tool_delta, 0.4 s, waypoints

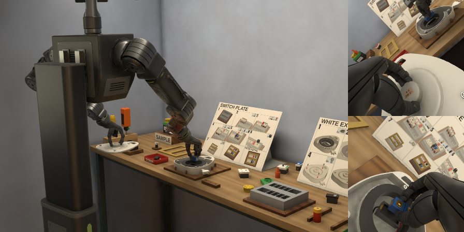R 77 599 2012, 6 100 2, 80 -6 60, 14, tips 12 25 104, 20 52 106, 5 53 104, -9 36 47, -19 35 42. L -283 517 1984, 0 100 0, -78 0 -62, 33, tips 12 -14 104, 20 -59 106, 5 -61 105, -8 -36 47, -18 -35 43. Base. Camera 669, -1 20 98, 100 3 0

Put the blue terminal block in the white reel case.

R501500506500500500486t501509497i499495498m500496498r500500500l500500500 L500500500500500500485t503479495i498512497m500510497r500501501l500500500 B500500500
